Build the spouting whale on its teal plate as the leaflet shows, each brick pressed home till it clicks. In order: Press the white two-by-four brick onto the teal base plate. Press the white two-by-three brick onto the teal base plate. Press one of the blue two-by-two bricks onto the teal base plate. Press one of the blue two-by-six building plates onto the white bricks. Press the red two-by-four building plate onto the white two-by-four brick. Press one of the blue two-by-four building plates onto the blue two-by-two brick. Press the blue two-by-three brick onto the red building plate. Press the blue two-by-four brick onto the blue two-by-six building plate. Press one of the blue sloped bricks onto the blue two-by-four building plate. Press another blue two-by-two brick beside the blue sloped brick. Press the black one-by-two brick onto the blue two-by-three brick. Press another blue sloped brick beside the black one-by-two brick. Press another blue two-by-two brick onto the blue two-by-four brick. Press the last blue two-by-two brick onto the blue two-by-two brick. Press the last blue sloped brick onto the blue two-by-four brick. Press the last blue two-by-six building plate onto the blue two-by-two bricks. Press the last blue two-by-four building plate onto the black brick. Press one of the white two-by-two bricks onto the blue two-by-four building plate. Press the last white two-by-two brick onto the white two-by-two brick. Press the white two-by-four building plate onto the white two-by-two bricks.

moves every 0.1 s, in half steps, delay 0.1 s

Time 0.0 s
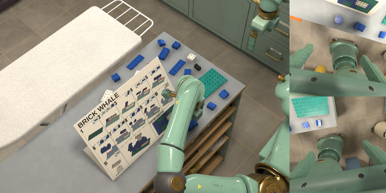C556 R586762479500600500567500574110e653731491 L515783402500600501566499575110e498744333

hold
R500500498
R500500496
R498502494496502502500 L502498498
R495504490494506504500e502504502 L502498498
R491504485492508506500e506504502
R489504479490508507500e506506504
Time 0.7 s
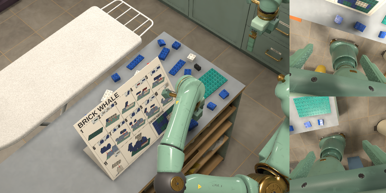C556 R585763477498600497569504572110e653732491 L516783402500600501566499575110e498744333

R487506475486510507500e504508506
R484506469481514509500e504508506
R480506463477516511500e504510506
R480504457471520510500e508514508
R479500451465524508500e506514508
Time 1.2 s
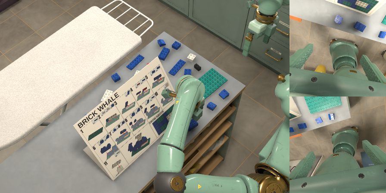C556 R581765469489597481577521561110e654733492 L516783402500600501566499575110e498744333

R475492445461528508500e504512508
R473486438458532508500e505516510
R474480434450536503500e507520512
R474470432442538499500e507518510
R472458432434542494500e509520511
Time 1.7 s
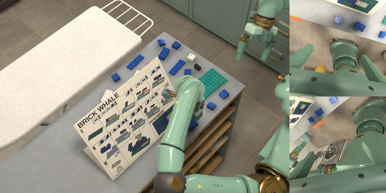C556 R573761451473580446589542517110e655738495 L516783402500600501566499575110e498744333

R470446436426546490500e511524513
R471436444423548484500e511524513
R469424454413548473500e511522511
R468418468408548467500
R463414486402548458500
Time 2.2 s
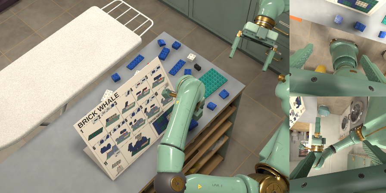C556 R565745438455541420589518459110e657742497 L516783402500600501566499575110e498744333

R462414504395546452500
R460420526391542448500
R455432548387540444500
R450446567381538439500
R447466585379536437500
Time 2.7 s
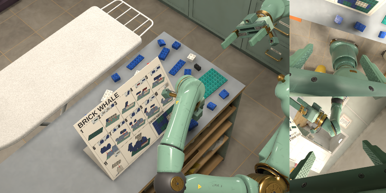C556 R553725444429490430554428456110e660747500 L516783402500600501566499575110e498744333

R446490599377536437500
R450516609377538437500
R454542614377540437500e500512504
R464566610381544439500e502504502
R478584603387546442500e498504502
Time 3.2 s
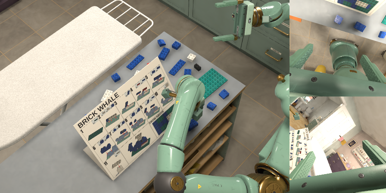C556 R540729472403487479500415552110e661751501 L516783402500600501566499575110e498744333

R493598588393548444500e494502502
R508612573399550444500e494496500
R523616555409550445500e492496500
R540616538415552445500e490496499
R553610523425552446500e492494500
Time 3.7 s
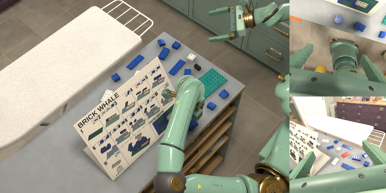C556 R541757492408537514513493599110e660752501 L516783402500600501566499575110e498744333

R564600510433550448500e492492498
R570588498443548449500e492494500
R575578492451546449500e490494499
R575564486459542452500e490494499
R575550482465538454500e490496499
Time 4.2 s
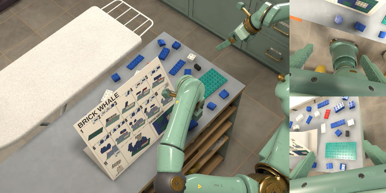C556 R559782493443581515560528575110e659751501 L516783402500600501566499575110e498744333

R571538482470534458500e490498499
R565530484478530461500e492496500
R561522483482526463500e492494500
R555514485486522467500e492496500
R549508487490518471500e494496500
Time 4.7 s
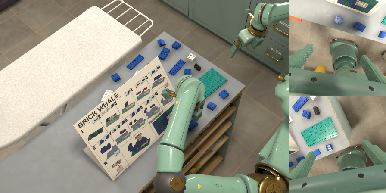C556 R578791488481598504588515546110e657751501 L516783402500600501566499575110e498744333

R541506490493516476500e494496500
R533502492495512480500e496496500
R526500493495510486500e496500500
R518500495497506490500e498500500
R514500497498504492500e498500500
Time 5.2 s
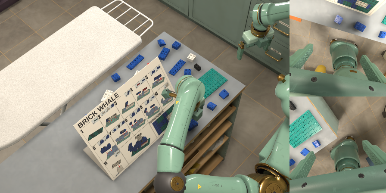C556 R586792487497600500593503536110e657750501 L515783402500600501566499575110e498744333

Re498498500
hold
hold
hold
hold
B500498502
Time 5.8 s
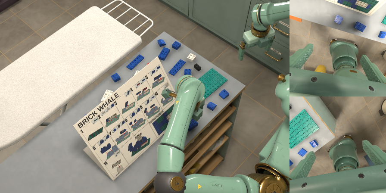C556 R587792486500600500594500535110e656750501 L516783402500600501566499575110e498744333

B500494507
B500488512
B501482518
B502476524
B502470531
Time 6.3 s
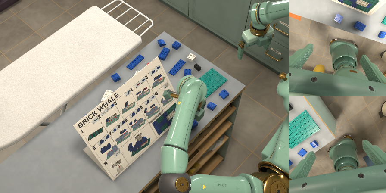C556 R586792488500600500593500538110e655750506 L517783402500600501564499577110e502744333

B502466536
B502461540
B503455546
B503452550
B504448554
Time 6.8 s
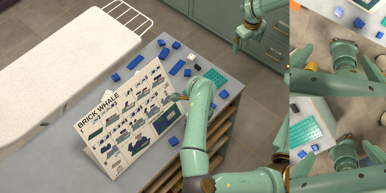C556 R580792498500600500585500552110e643750529 L526783402500600501550499586110e525744331

B505444557
B505442560
B505439564
B505437565
B505434568
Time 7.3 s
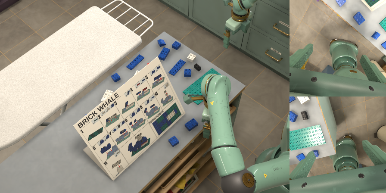C556 R570792509500600500573500568110e628750549 L536783404500600501532499595110e547744333

B506433568
B506433569
B506433569
B506433568
B506435567
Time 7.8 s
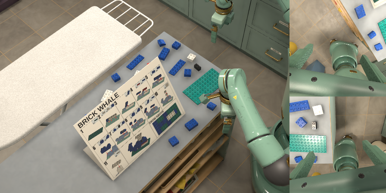C556 R554792519500600500553500585110e600750573 L549783409500600501506499600110e578744344

B505438565
B505439563
B505441560
B504445556
B504448554
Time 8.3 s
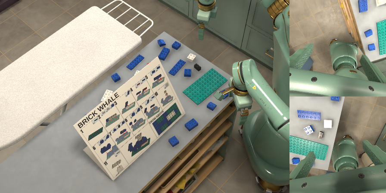C556 R536792525500600500529500596110e563750590 L560783418499600501480499598110e607744364

B504453549
B503457545
B502460541
B502466535
B502472529
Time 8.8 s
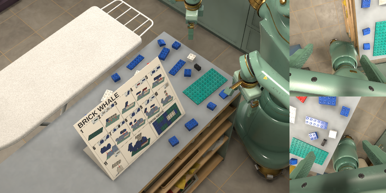C556 R525792526500600500513500599110e544750595 L566783424499600500464499593110e619744376

B501477523
B501483517
B500489512
B500494506
B500495506
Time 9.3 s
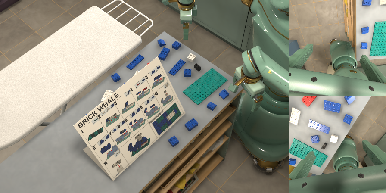C556 R519792526500600500505500600110e533750596 L568783428499600500457499590110e625744384

B500488514
B501478526
B501468539
B502459550
B503451558
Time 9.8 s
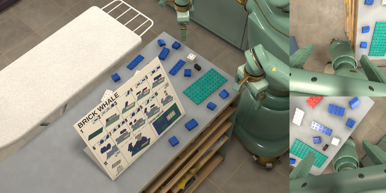C556 R513792524500600500495500600110e517750594 L572783430499600500448499586110e634744395

B503446564
B503443569
B504441571
B504442570
B503446566
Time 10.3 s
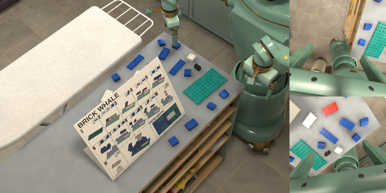C556 R501792517500600500473500596110e491750587 L579783439499600500430499572110e647744416

B503450561
B502456552
B501464542
B501475529
B501486517
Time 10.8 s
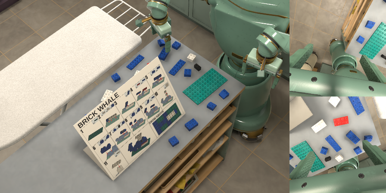C556 R491793508500600500453500588110e467750574 L584783448499600500417499556110e655744440

hold
hold
hold
hold
hold
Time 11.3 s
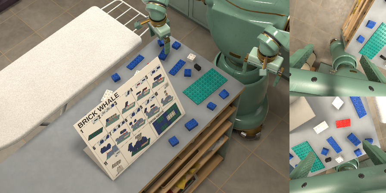C556 R490792506500600500450500587110e464750572 L585783449499600500415499553110e656744443

hold
R481506489500494502460 L490512491500502500500
R457512476498486502460 L479528481500506500500
R436522462496480504460 L466544468500508500500
R421528451496476506474 L460556460500512500500
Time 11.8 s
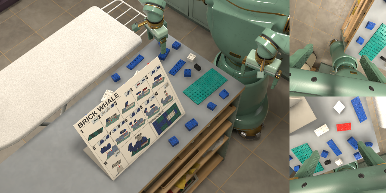C556 R486794503499600499446500584074e464752571 L582786447499600500416499555110e653746442

R413532447496472506500 L456566457500512500500
R413534447494472506500 L456570457498512500500
R411536447494472506500 L456574459498512500500
R411538447492472508500 L458574462500512502500
R411540445492472508500 L464572464500510502500
